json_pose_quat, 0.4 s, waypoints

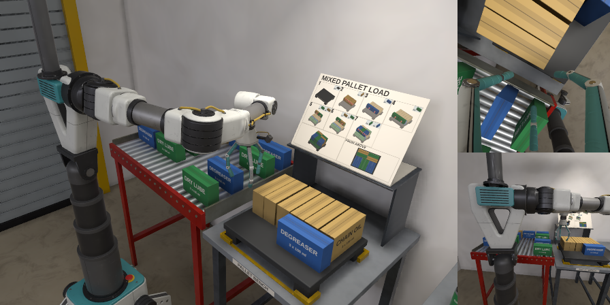R 407 -475 966, 1 -1 -100, -99 15 -1, 102, tips 0 -57 200, 50 29 200, -50 29 200. Base. Camera -515 -1198 1674, 67 59 -46, 66 -75 0
{"arm": {"position": [0.407, -0.475, 0.966], "rotation": [0.001, -0.650, 0.760, -0.009], "gripper": 0.102, "thumb": [0.000, -0.057, 0.200], "index": [0.050, 0.029, 0.200], "middle": [-0.050, 0.029, 0.200]}, "base": [0.000, 0.000, 0.000]}

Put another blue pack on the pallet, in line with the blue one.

{"arm": {"position": [0.463, -0.313, 0.958], "rotation": [0.004, -0.645, 0.764, -0.007], "thumb": [0.000, -0.058, 0.200], "index": [0.050, 0.029, 0.199]}}
